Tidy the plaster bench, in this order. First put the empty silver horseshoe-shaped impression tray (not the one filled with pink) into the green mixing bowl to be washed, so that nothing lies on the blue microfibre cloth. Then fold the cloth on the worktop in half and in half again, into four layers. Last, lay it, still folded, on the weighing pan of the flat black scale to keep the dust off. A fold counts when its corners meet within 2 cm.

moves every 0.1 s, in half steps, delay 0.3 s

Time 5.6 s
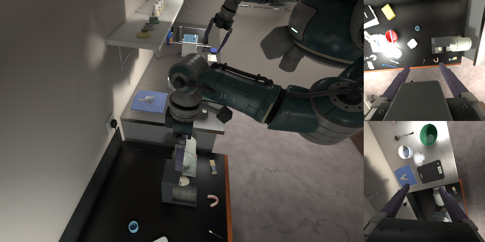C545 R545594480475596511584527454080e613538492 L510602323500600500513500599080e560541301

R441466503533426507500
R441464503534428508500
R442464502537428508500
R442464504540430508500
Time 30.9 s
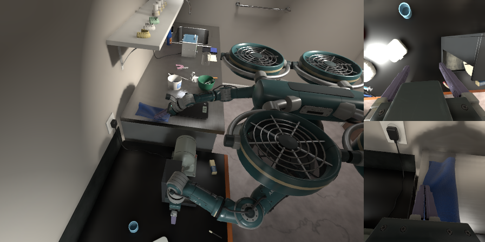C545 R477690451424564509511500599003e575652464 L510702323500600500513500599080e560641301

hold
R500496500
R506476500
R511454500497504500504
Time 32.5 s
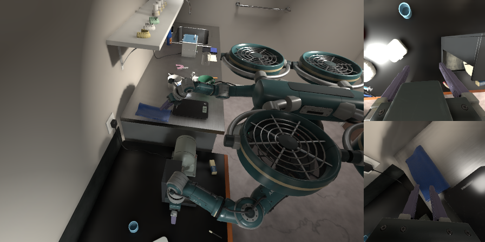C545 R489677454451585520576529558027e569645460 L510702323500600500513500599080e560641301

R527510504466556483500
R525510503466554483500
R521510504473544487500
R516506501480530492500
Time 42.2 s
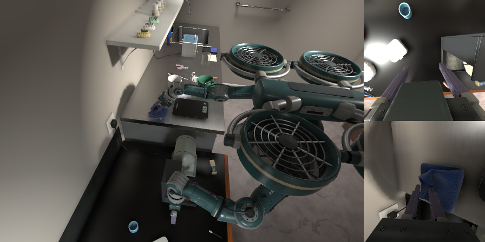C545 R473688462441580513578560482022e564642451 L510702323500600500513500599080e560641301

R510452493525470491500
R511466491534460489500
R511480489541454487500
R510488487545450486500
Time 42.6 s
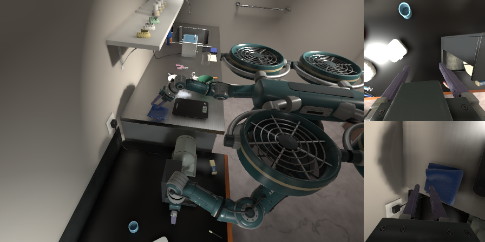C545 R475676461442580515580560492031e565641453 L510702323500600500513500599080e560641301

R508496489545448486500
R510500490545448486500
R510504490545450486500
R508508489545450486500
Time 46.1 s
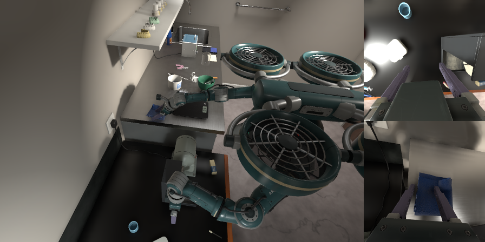C545 R475692457441576528524483596052e565644451 L510702324500600500513500599080e560641301

hold
R501506499
R501506499500500500492
R503506503501500499500
R504506504503500497492
R504506507506500497500
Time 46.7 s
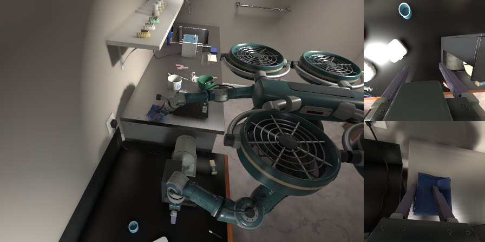C545 R475692457441575529524483596045e565644451 L509702324500600500513500599080e560641301

R506508506508500497492
R506506508510500496500
R506506506510500496490
R506506508513500496500
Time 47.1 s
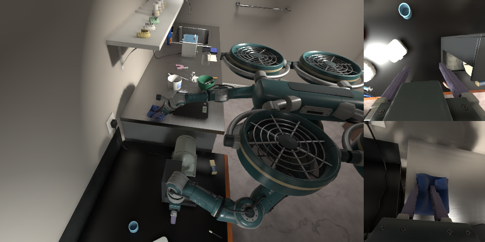C545 R475692458441575530524480595030e565644451 L509702324500600500513500599080e560641301

R506506508514500494492
R506506508518502493492
R506506508517502494493
R507504510510502496493
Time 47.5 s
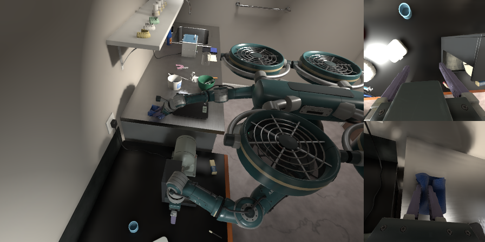C545 R475692459442573537523471593017e564644450 L509702324500600500513500599080e560641301

R507504513503502497494
R506504508501500499494
R504504504501500499494
hold
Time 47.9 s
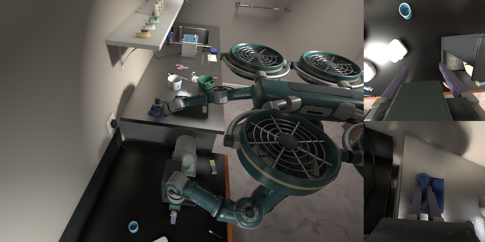C545 R475692460444570544522462590012e563643446 L509702323500600500513500599080e560641301

hold
R504478501499502499500
R507454504
R514432506
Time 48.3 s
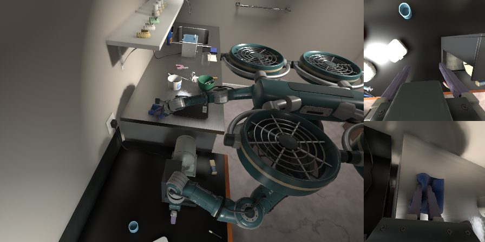C545 R476692462444570545522461589011e563643447 L509702323500600500513500599080e560641301

R521426507
R527428510
R527440510
R518466507500502497500
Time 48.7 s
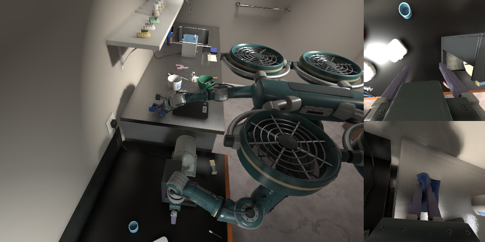C545 R477686462445571544523461589011e564641451 L510702323500600500513500599080e560641301

hold
R500498500
hold
hold
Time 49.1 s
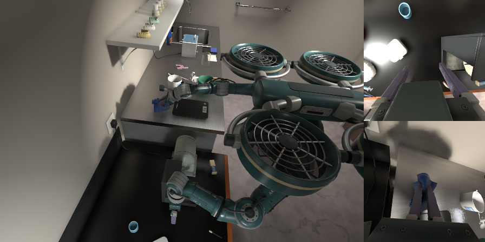C545 R482673464445571544523461589011e565638458 L510702324500600500513500599080e560641301

hold
hold
hold
hold
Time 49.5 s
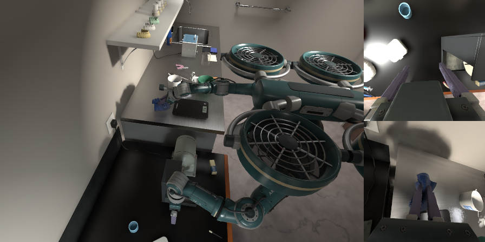C545 R482672464446571545523461589011e565638458 L510702323500600500513500599080e560641301

hold
hold
hold
hold
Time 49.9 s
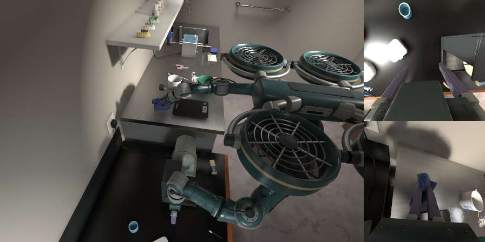C545 R482672464446571545523461589011e565638458 L510702323500600500513500599080e560641301

hold
hold
R504498501
R524490513503498500500
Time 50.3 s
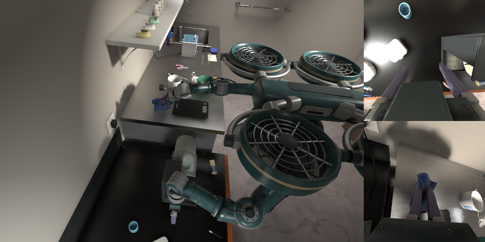C545 R482672464446571545523461589011e565638458 L510702323500600500513500599080e560641301

R547482527504494501500
R568476542506492500500
R584474549506492500500
R591480553506492497500
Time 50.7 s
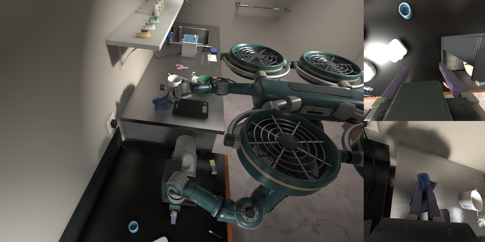C545 R484672464446571545522461589011e566638460 L509702323500600500513500599080e560641301

R595488555506492497500
R592500555506492497500
R591508553506494497500
R584516549504494499500
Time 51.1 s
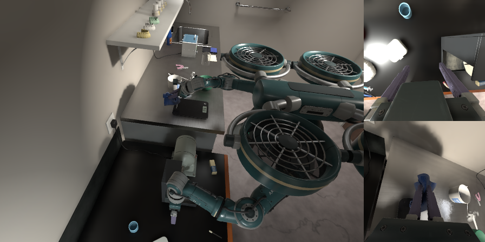C545 R499667473442569544518458589011e579640476 L510702323500600500513500599080e560641301

R574526539503494497500
R545536514499496499500
R515544484496498499500
R498544465490500501500
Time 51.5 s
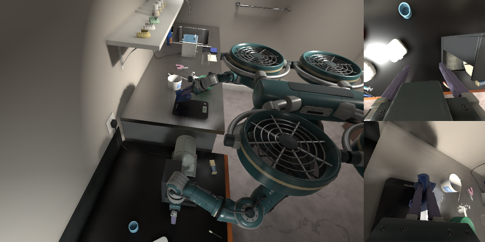C545 R517668483441568543513455588011e597637489 L510702323500600500513500599080e560641301

R494538458484500501500
R496532462482498501500
R496530467482498501500
R498526476482498501500
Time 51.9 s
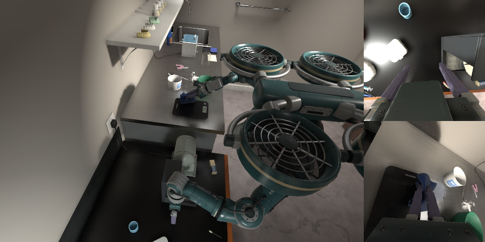C545 R522676482440569541512458590011e603637491 L510702323500600500513500599080e560641301

R499526482484500501500
R497524486484500501500
R499524487487500501500
R499514493490500501500
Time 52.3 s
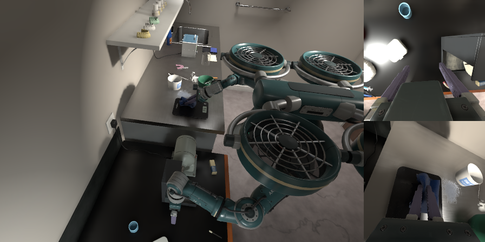C545 R521682476439573532512469594011e603640490 L510702323500600500513500599080e560641301

hold
R500502500
hold
hold
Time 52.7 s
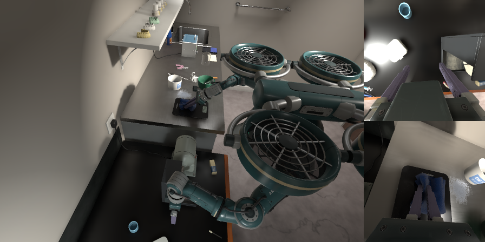C545 R521686473438574526512477596010e604640490 L510702323500600500513500599080e560641301

R501502499500500500526
hold
hold
R500500500
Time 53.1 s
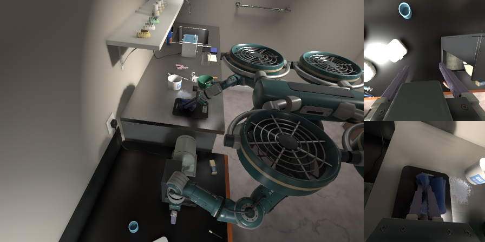C545 R521686473438574525512477597010e604640490 L510702324500600500513500599080e560641301

hold
hold
hold
hold
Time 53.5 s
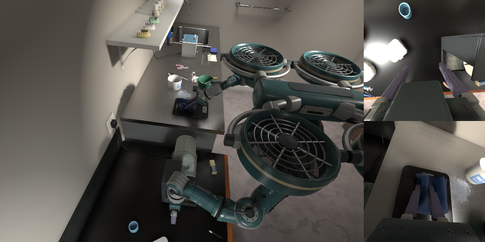C545 R521686473438574525512477597026e604640490 L510702323500600500513500599080e560641301

hold
hold
hold
hold
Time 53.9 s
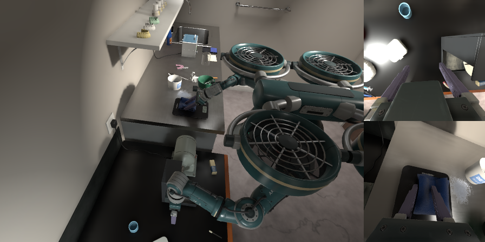C545 R521686473438574525512477597036e604640490 L510702323500600500513500599080e560641301

hold
hold
hold
hold
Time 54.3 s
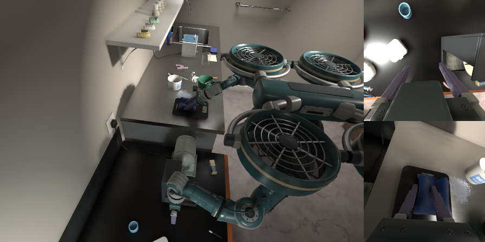C545 R521686473438574525512477597036e604640490 L510702323500600500513500599080e560641301

hold
hold
hold
hold
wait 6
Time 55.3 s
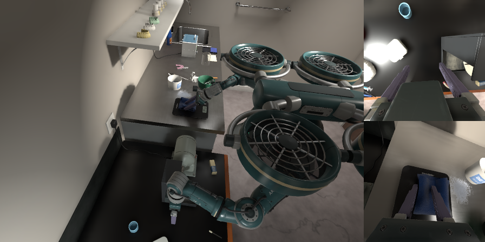C545 R521686473438574525512477597036e604640490 L510702323500600500513500599080e560641301

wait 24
R501490499
R506468497
R506448497
R504436499
R499426501
R489412506
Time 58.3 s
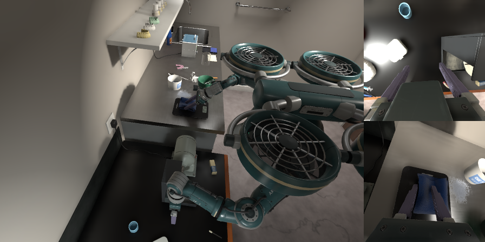C545 R521683473438574525512477597036e604639490 L510702323500600500513500599080e560641301

R483414506
R483430506
R489454503
hold
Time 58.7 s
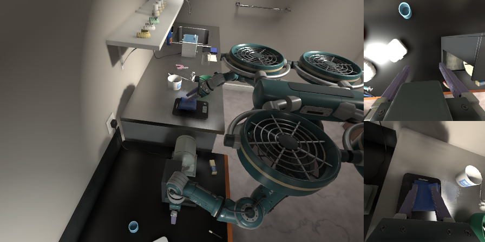C545 R521668473438574525512477597036e602635491 L510702323500600500513500599080e560641301

R499494501
hold
hold
R500500500500500500540
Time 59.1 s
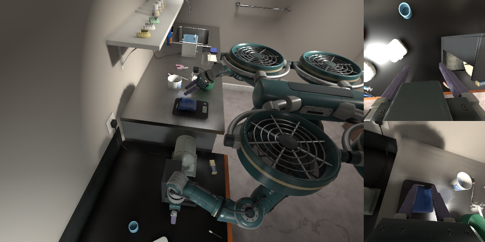C545 R519658474438575525512478597036e598633490 L510702323500600500513500599080e560641301

R500502500500500500540
R500502500500500500540
R500500500500500500540
R500500500500500500540
R500500500500500500535
hold
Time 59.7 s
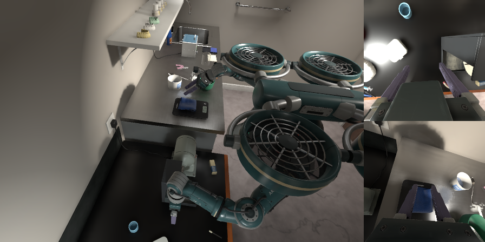C545 R519658474438574525512478597040e598633490 L510702323500600500513500599080e560641301

hold
hold
hold
hold
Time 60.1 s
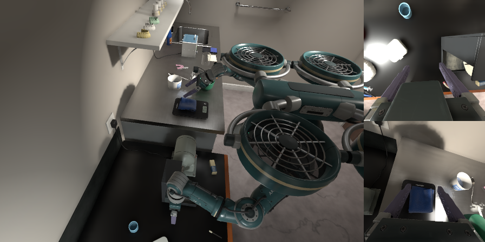C545 R519658474438574525512478597076e598633490 L510702323500600500513500599080e560641301

hold
R499518493503500500460
R497538486507500499460
R497556480510500499460
R497562480510500499500
R497562480510500499460
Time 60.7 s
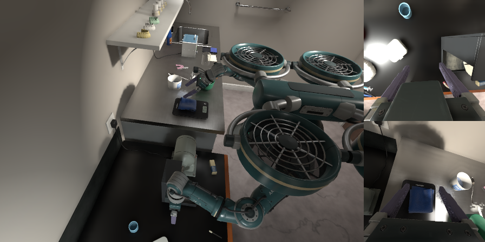C545 R519659474438574526512477597080e598633490 L510702324500600500513500599080e560641301

R497562480510500499461
R497552483507500499500
R499540487506500500500
R500524492
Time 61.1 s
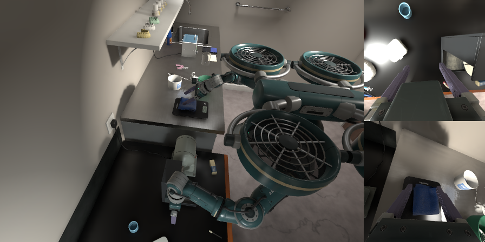C545 R518671470439573531512470595060e595639488 L510702323500600500513500599080e560641301

R501514496503500500500
R500506497
R499504499
R500502500
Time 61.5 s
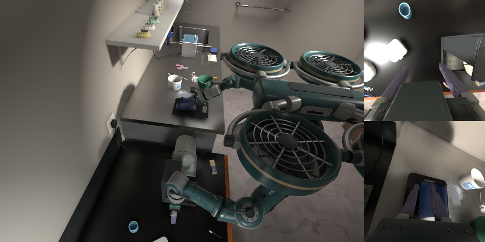C545 R518679467439572534512466593030e594643485 L510702323500600500513500599080e560641301

hold
hold
hold
R499500501497498500489
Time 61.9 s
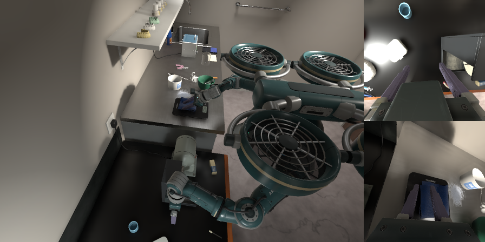C545 R518680467439572534512465593030e593644485 L510702323500600500513500599080e560641301

R497504500489498500500
R497506500483496500500
R496506501479496501500
R496506501479496501500
R496510501477496503500
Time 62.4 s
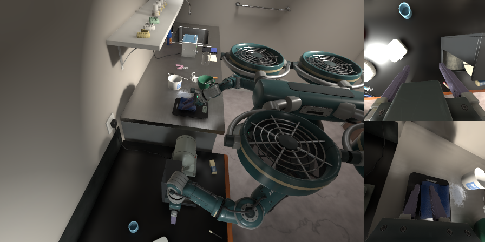C545 R517681467439573532511468594025e594643486 L510702323500600500513500599080e560641301

R496512499479496501500
R497512500482496501500
R496514499487498501500
R497522500492498500500
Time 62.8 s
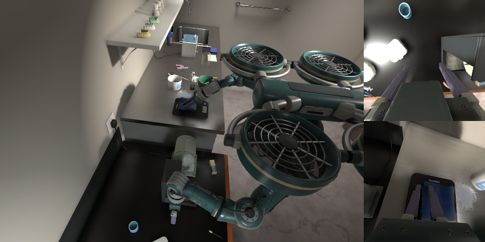C545 R517683467437576518509484598019e599641488 L510702323500600500513500599080e560641301

R499522499
R500514500499500501500
R501508499
R501504499
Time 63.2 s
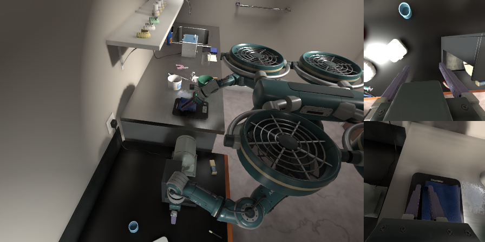C545 R516686467437577510507493599020e601641489 L510702323500600500513500599080e560641301

hold
hold
R500502500499500499493
R500502503
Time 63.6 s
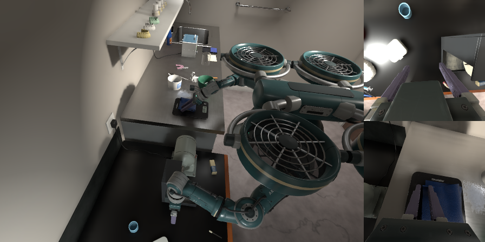C545 R516687467436576510507493599020e602641489 L509702324500600500513500599080e560641301

R501502507499500499489
R500504508
R501504510500500500481
R501504507
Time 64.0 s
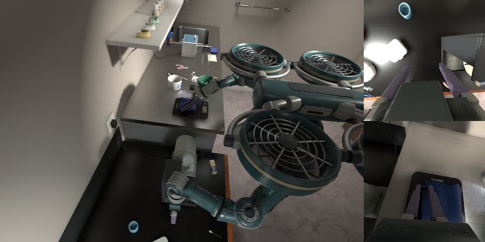C545 R516687467436576510507493600019e602641489 L510702323500600500513500599080e560641301

hold
hold
hold
hold
